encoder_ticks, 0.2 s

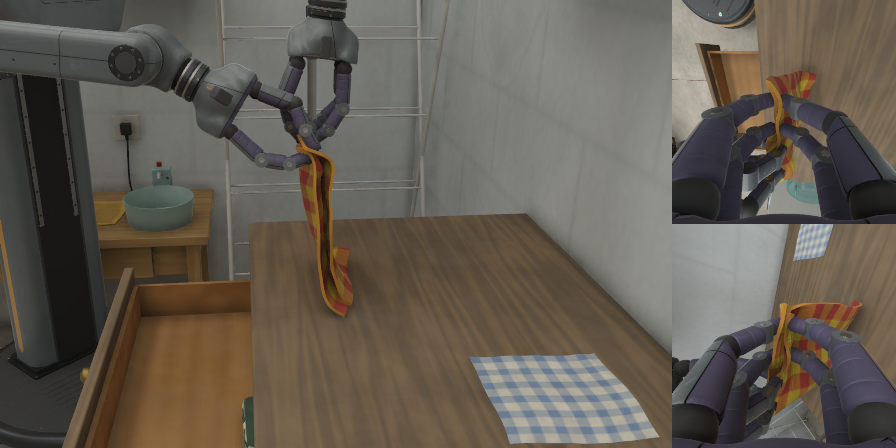R joints 61 50 -71 88 -111 26 -17, 804 -82 1018, 71 48 -51, -20 -55 -81, 2, tips 22 -8 176, 22 13 176, -22 10 176, -22 -11 176. L joints 85 9 -86 38 -89 89 74, 755 -10 1022, -7 -10 -99, 71 69 -12, 1, tips 22 1 175, 22 -19 176, -22 -18 177, -22 3 176. Torso joints 705. Camera 1467 -866 1314, -57 73 -38, 79 62 1
2737,2616,1241,3044,790,2339,1852,2,22,-8,176,22,13,176,-22,10,176,-22,-11,176,3020,2148,1073,2484,1040,3063,2884,1,22,1,175,22,-19,176,-22,-18,177,-22,3,176,705

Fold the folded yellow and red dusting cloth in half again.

2722,2615,1245,3039,802,2269,1806,0,22,27,154,22,-35,143,-22,-38,142,-22,37,142,3031,2137,1077,2443,1044,3079,2862,0,23,-31,152,22,30,144,-22,33,144,-22,-44,139,705
